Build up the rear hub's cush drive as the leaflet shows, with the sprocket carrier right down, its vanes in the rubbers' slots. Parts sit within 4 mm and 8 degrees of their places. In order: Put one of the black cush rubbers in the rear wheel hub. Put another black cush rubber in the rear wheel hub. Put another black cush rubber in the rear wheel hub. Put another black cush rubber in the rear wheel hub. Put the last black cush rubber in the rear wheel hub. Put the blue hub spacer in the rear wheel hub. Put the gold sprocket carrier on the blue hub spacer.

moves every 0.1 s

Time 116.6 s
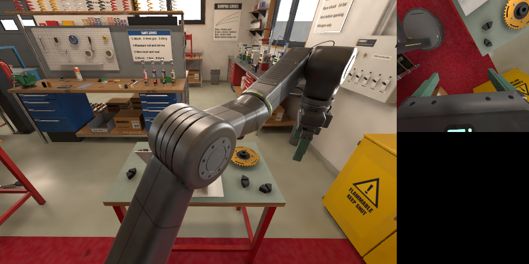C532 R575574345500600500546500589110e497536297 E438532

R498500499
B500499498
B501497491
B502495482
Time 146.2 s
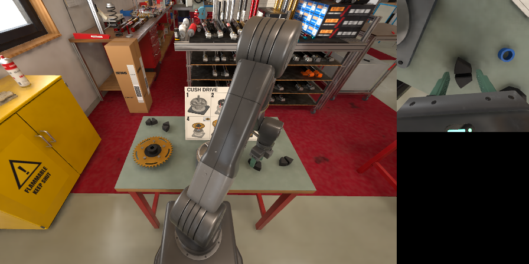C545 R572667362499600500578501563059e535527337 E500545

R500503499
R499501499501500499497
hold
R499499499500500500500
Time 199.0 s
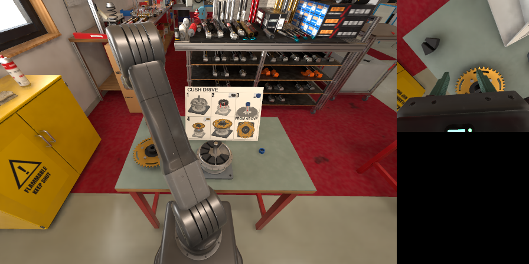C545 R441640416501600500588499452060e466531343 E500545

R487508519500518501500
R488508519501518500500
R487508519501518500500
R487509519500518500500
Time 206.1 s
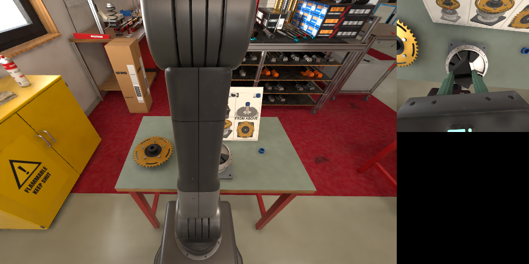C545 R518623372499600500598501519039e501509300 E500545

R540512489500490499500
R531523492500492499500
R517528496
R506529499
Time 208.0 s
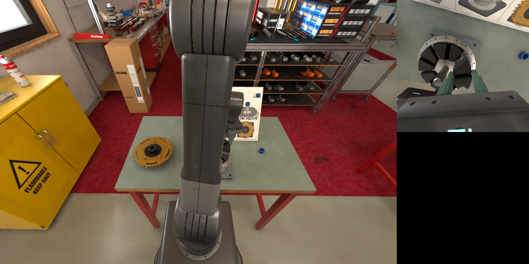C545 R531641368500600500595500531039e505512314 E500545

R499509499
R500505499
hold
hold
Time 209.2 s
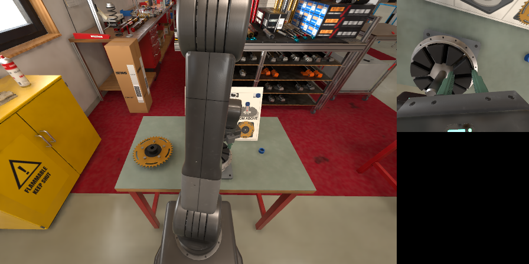C545 R531648368500600500595500530039e506514321 E500545

R499506499
R499504499
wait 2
R499501499500500500515
R499499499500500500506
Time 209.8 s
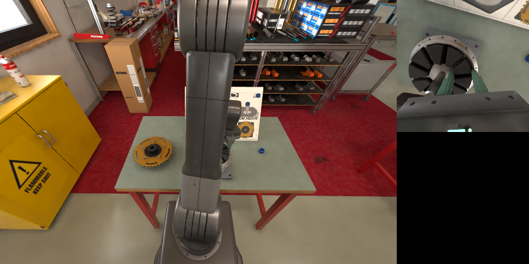C545 R531649368500600501595500530039e506514322 E500545

hold
hold
R500499500
R500498500
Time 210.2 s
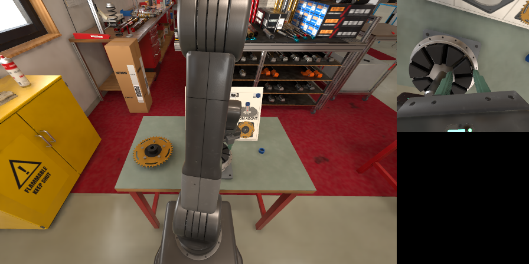C545 R531649368500600501595500530045e506514322 E500545

R500497500
R500495499
R500490499
R500485500
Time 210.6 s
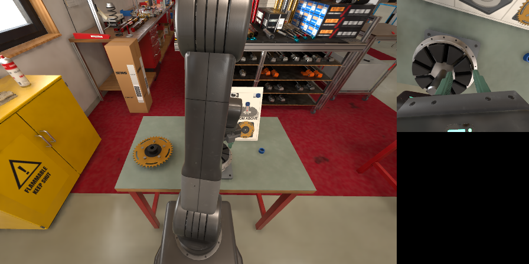C545 R531646368500600501595500530045e506513319 E500545

R501477500
R502471500
R501468499
R500469499
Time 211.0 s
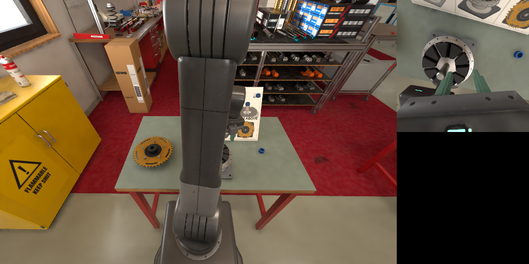C545 R532633368500600501595500530045e504510309 E500545

R500480499
hold
hold
hold
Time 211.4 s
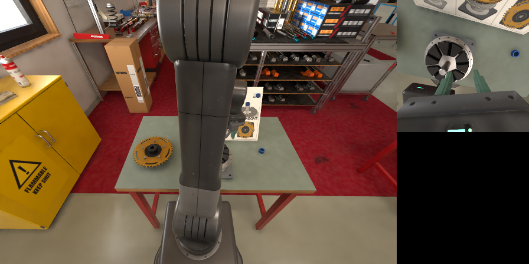C545 R532630368500600501595500530045e504509305 E500545

R506501501
R513503503500500500503
R520504505
R526505506500500500504
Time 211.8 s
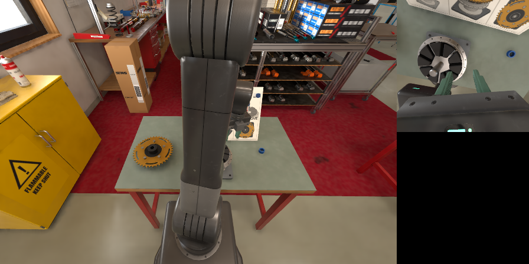C545 R539631370500600500595500530045e506510308 E500545

R533508508
R538511510
R540514511
R541517511
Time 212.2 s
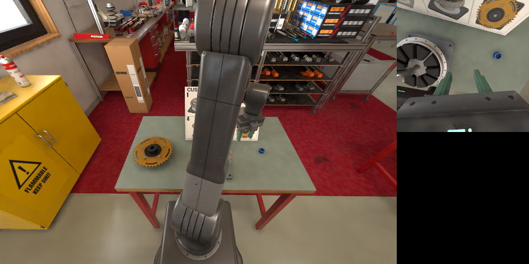C545 R555637375499600500595501530049e514514319 E500545

R541520512
R540522512500500499503
R539523512
R538523511500500499504
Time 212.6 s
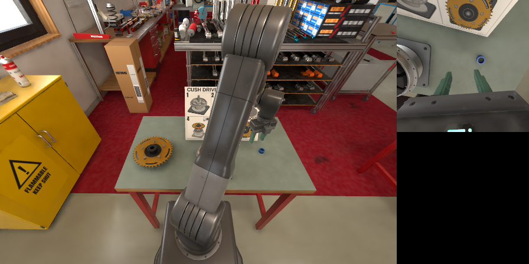C545 R573647380500600500595500530050e526522332 E500545

R535524510
R532524509
R522525506
R512524503
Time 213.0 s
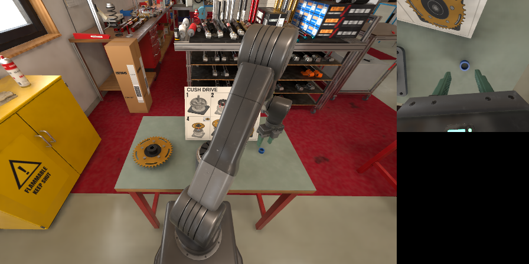C545 R586658384500600500595500530053e537531342 E500545

R504520501
R500514500
R499507500
hold
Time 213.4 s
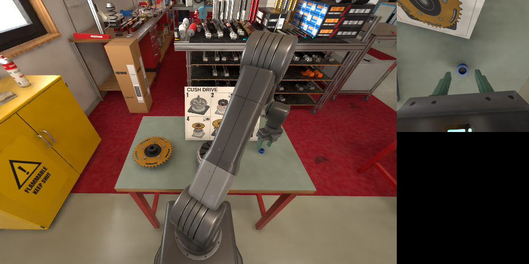C545 R586664384500600500595500530053e540535345 E500545

R499499499
hold
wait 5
R498503498500500500496
R499509498500500500492
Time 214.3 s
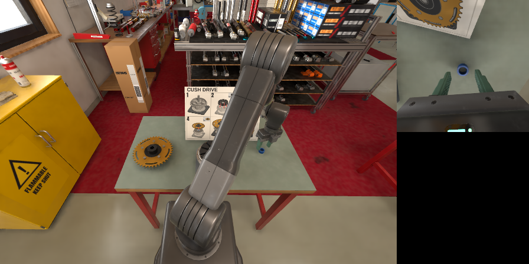C545 R586665384500600500595500530053e540535346 E500545

R499512498
R499511499501500500495
R499509499
R499506499500500500500
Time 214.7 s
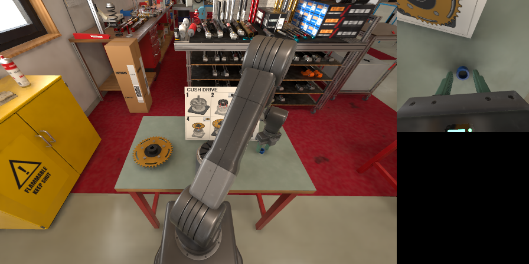C545 R586670384500600500595500530044e542538348 E500545

R499503499
hold
hold
R499499499500500500477
hold
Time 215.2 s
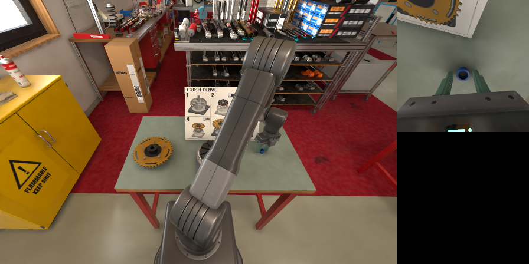C545 R586671384500600500595500530044e542538348 E500545

hold
hold
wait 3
R500499500500500500490
hold
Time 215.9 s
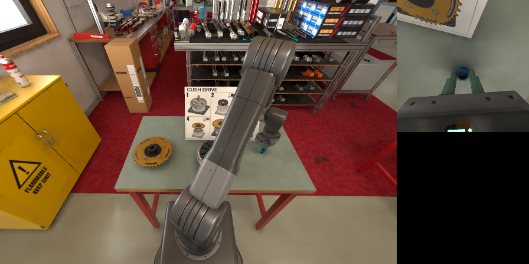C545 R586671384500600500595500530028e543538348 E500545

R499499499
hold
hold
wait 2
R499493499
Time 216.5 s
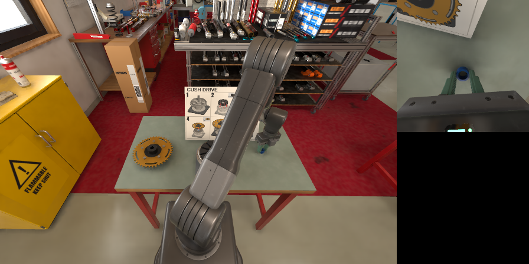C545 R586670384500600500595500530028e542538348 E500545

R499485499
R499477499
R497471498
R489466496
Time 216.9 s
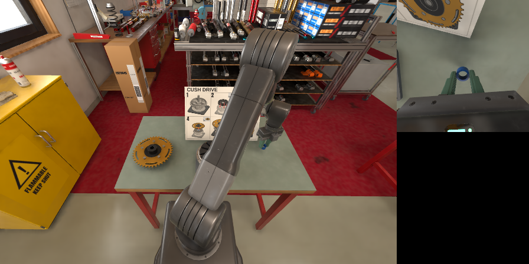C545 R585660383500600500595500530028e539533344 E500545

R479464494
R470466491
R464469489
R461472488
